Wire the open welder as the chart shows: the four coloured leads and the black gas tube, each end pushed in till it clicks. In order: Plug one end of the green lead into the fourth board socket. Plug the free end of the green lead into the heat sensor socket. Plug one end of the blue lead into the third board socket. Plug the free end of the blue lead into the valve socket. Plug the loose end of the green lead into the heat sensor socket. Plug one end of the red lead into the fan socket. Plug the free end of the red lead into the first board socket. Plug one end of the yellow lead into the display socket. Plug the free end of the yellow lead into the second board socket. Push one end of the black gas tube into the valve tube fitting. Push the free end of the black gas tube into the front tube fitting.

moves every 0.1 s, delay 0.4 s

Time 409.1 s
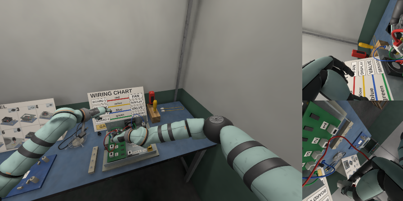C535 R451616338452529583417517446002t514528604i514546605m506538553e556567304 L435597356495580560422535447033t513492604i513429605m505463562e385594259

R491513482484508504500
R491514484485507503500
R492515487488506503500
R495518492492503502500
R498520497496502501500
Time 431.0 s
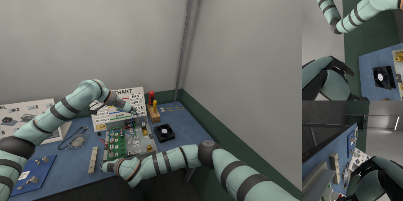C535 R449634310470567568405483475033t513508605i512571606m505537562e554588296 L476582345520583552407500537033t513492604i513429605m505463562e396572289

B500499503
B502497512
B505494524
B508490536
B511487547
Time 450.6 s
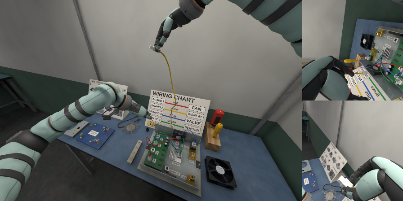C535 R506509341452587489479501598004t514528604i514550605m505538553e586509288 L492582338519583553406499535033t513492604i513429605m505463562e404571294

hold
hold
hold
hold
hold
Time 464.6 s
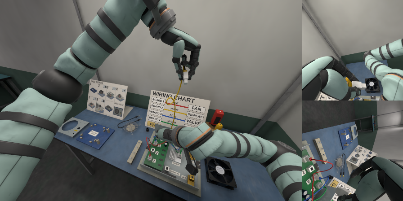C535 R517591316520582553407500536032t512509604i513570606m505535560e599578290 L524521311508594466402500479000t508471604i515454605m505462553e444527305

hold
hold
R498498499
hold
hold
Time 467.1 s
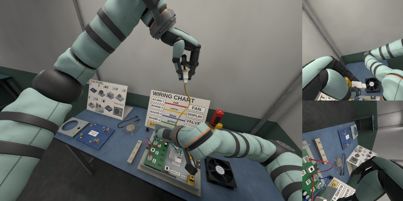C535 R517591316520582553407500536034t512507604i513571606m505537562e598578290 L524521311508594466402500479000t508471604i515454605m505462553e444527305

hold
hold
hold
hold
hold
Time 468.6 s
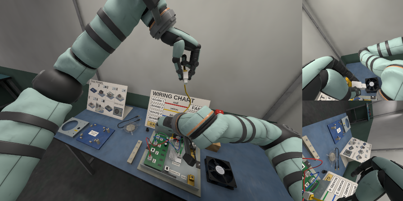C535 R518573318526584548416495554034t512507604i513571606m505537562e594557297 L524521311508594466402500479000t508471604i515454605m505462553e444527305

R502504504499517504500e494488502
R502513505499517504500
R502522505499517504500
R501529504499516504500 Lt509473488
R501535504499515504500
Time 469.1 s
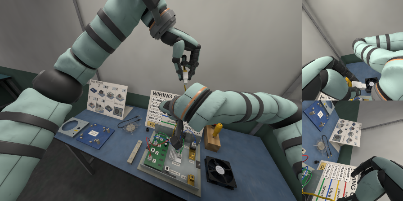C535 R520565321534587536439491579034t512507604i513571606m505537562e591541298 L524522311508594466402500479000t508471604i515454605m505462553e444527305

R502543504500514504500e492523505
R502547503500513503500e493530505
R501540502499511503500e493527503
R501530501500508502500
R501516499500504501500
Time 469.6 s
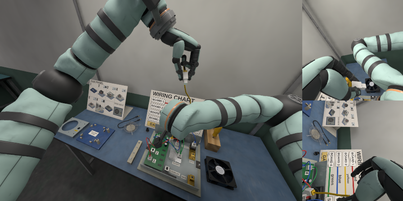C535 R521582324536590523468489594034t512507604i513571606m505537562e587545301 L524522311508594466402500479000t508471604i515454605m505462553e444527305

hold
hold
hold
hold
hold
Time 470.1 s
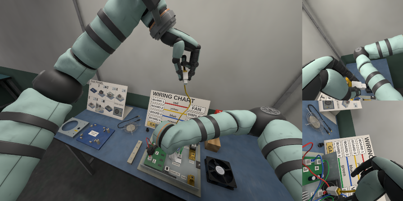C535 R522599325536592517483489598034t512507604i513571606m505537562e585554301 L524522311508594466402500479000t508471604i515454605m505462553e444527305

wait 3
R501504499t500502500i500499500
R504511500499500500500t500505500i500497500
R506515502t501513499i501488499m500500498
R507515502499500500500t500504500i500496500m499500500
R506514501t500504500i500495500m500500501
R505511501t500503500i500496500m500500501
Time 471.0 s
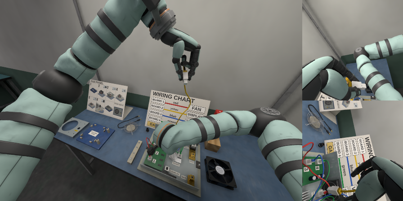C535 R523601325536592517483489598033t512508604i513570606m505537562e586556301 L524522311508594466402500479000t508471604i515454605m505462553e444527305

R503508500t501512498i501487497m500500498
R502505500t500502500i500498500m500500501
R501502499t500505499i500494499m500499500
Rt499497501i499504501m500500501
hold
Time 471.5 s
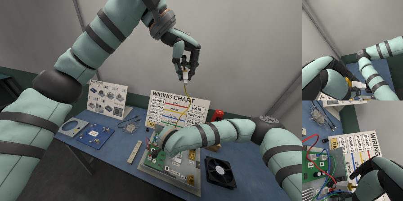C535 R526609326536592515483491598019t513517604i513561605m505537562e589563299 L524522311508594466402500479000t508471604i515454605m505462553e444527305

Rt499500501i499501501
Rt500504500i500497500
Rt500505500i500496500
Rt500505500i500495500
Rt500504500i500496500
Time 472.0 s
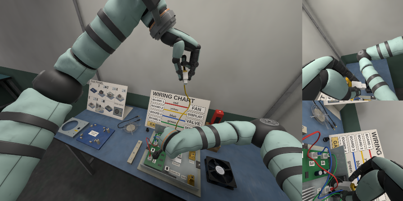C535 R526610326536592515483490598015t513520604i513558605m505536562e589563299 L524522311508594466402500479000t508471604i515454605m505462553e444527305

Rt500504500i500495500
Rt500504500i500495500
Rt500504500i501495500
Rt500501500i500498500
Rt501509497i502490497m500500499
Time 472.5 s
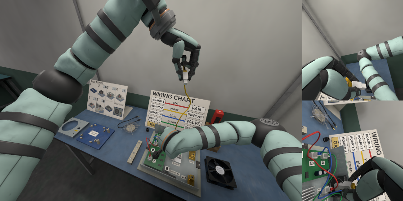C535 R526610326536592515483490598006t513526604i513553605m505536562e589563299 L524522311508594466402500479000t508471604i515454605m505462553e444527305

Rt502519492i503481491m500500497
Rt503527487i505473486
Rt503526488m500500497
Ri499476487m500500497
Rt507524489
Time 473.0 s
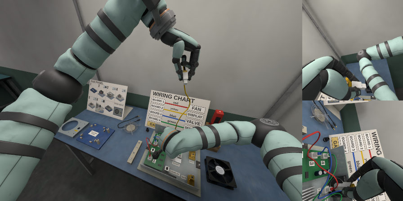C535 R526610326536592515483490598001t513529604i514549606m505537562e589563299 L524522311508594466402500479000t508471604i515454605m505462553e444527305

Rt508525489m500500497
hold
hold
Rm500500498
Rt508524489i504477488 Lt509475490i503522489
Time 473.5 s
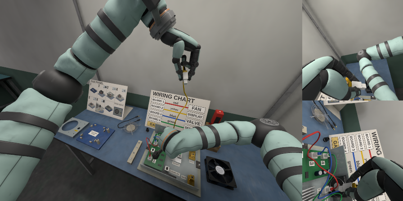C535 R526610326536592515483490598000t507530603i514547605m505537557e589563299 L524522311508594466402500479000t508471604i515454605m505462553e444527305

Rt507514495i502487494m500500501 Lt509477491i503521490
Rt506498500i499503499m500498504 Lt509479492i503519491
Rt506491501i499510500m500500506 Lt508480492
Rt505490501i499511501m500500505 Lt507481493i503518492
Rt503491501i500510501m500501504
Rt501496500i500503500m500500502 Lt505481493
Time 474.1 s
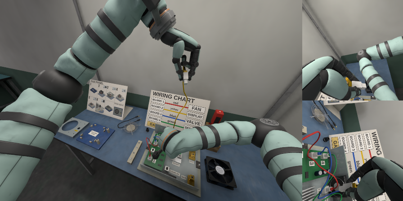C535 R526610326536592515483490598000t507530604i514548605m505537555e589563299 L524522311508594466402500479000t509470604i514453606m505462553e444527305

Rt499500500 Lt504481493
Rt499497500i499502500m500500501 Li503517492
Rt500495500i500505500 Li503517493
Rt500495500i500505500 Lt503482494
hold
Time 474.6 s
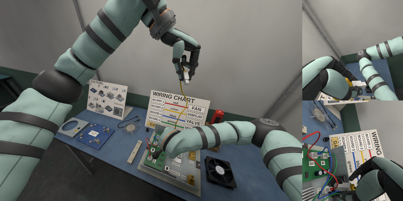C535 R526610326536592515483490598016t513520605i513559605m505536562e589563299 L524522311508594466402500479001t511471605i513453605m505462553e444527305

hold
hold
R499497499t500496500i500504500
R497493498
R496490497
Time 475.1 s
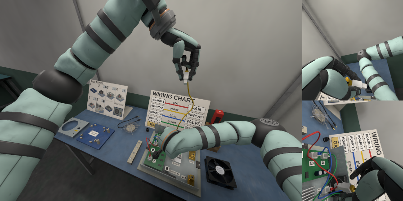C535 R526610326536592515483490598023t513515605i513564605m505536562e589563299 L524522311508594466402500479000t508469604i518454606m505462553e444527305

R496489497t500496500i500503500
R496490498t500497500
hold
hold
hold
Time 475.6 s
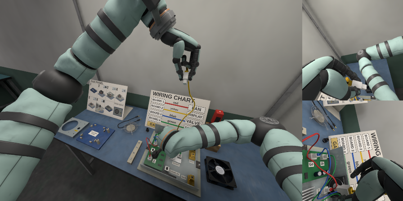C535 R525608326536592515483490598028t513511605i513568605m505536563e588561300 L524522311508594466402500479000t507469604i518454606m505462553e444527305

hold
hold
hold
hold
hold
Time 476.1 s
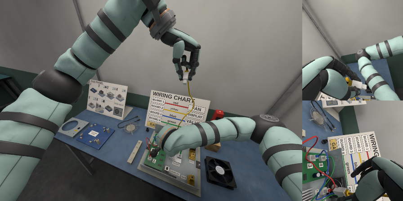C535 R525606326536592515483490598032t512509605i513569605m505536563e588560300 L524522311508594466402500479000t507469604i518454606m505462553e444527305

hold
hold
hold
hold
hold
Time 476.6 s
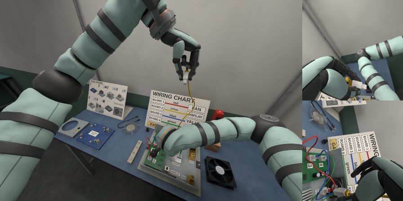C535 R525606326536592515483490598032t512509605i513569605m505536563e588560300 L524522311508594466402500479000t507469604i518454606m505462553e444527305

hold
hold
hold
hold
hold
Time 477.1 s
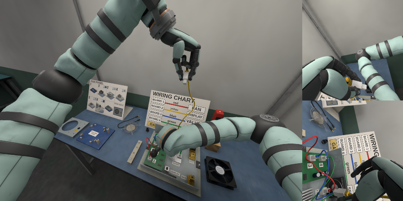C535 R525606326536592515483490598032t512509605i513569605m505536563e588560300 L524522311508594466402500479000t507469604i518454606m505462553e444527305

R502500499500503499500t500501500i500499500
R504501499500506498500t500506500i500494500m500500499
R505503499500507497500t500503500i500498500m500501500
R506505498500507497500t500504500i500497500m499500500
R505506498500505498500t501512498i501489498m500500499e499504501
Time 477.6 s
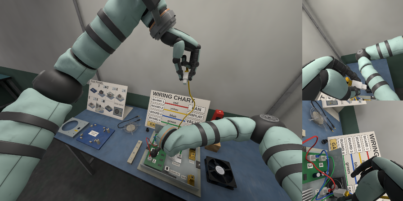C535 R525607326537592514485491598031t512509605i513569605m505536563e587560300 L524522311508594466402500479000t507469604i518454606m505462553e444527305

R504506499t500504500i500495500m500499500e502509499
R504505500t500504500i500497500m500500501
R503503499t500503500i500497500m500500501
R501502498t500501500i500500501
Rt500506499i500494499m500500499
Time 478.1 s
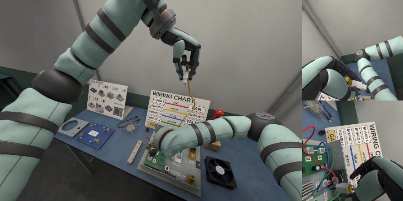C535 R528610325541590510494491599016t513519604i513559604m505536562e586559301 L524521311508594466402500479000t507469604i518454606m505462553e444526305

Rt500499500i500501500m500501500
Rt500501500i500499500
Rt500502501i500498501
hold
Rt500504500i500496500
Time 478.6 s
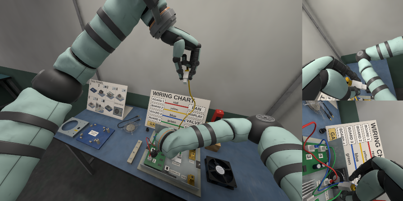C535 R529611326541590511494491599012t513522604i513557605m505536562e586561300 L524521311508594466402500479000t507469604i518454606m505462553e444526305

Rt500505500i500494500m500499500
Rt500505500
Rt500504500i500495500
Rt499505500i500494500
Rt500501499i500497499
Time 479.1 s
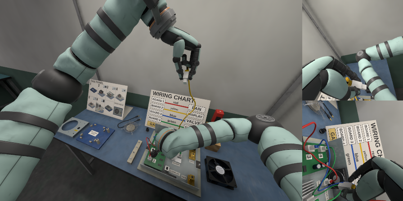C535 R529611326541590511494491599008t513525605i513554606m505537562e586561300 L524521311508594466402500479000t507469604i518454606m505462553e444526305

Rt501512496i502487495m500500499
Rt502523491i504477490m500500497
Rt503529487i505473486
Rm500500497
Rm500500497
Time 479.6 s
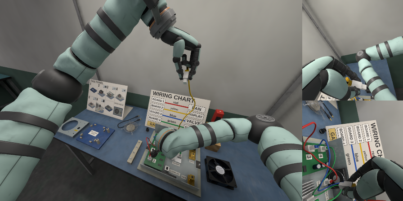C535 R529611326541590511494491599002t513528605i513548605m505536562e586561300 L524521311508594466402500479000t507469604i518454606m505462553e444526305

hold
Rm500500497
hold
R500495498499500501500 L496500498501501500500
R499485497498498504500m500500498 L486506497505503499500
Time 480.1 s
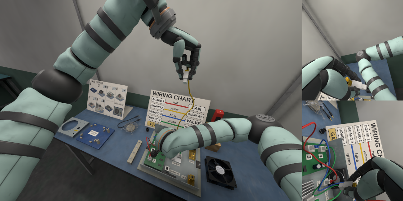C535 R529611326541590511494491599000t510530604i514548606m505536558e586561300 L524521311508594466402500479000t507469604i518454606m505462553e444526305

R498474496497496508500 L475513495509505499500
R498463495495495512500 L464519492512507499500
R498457494494494514500m500501498 L459524491514508499500
R497456494494493514500e524490488 L463524491516508499500
R498456494494493515500e520493488 L471524491516509500500
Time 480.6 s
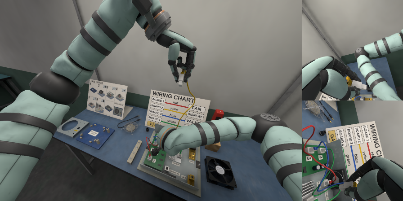C535 R529605325535593509491494599000t508531604i514548606m505537555e590558299 L518525311507596472402503483000t507469604i518454606m505462553e437530305

R499455493494494515500e520489488 L480526491516509500500
R500455493494494515500e516488489 L488528491516509500500e490532499
R498453493494494515500e513489490 L495527491516510500500
R497454493494493515500e509491492 L503526491516509499500
R497454494494493515500e508493493 L510526490516509499500
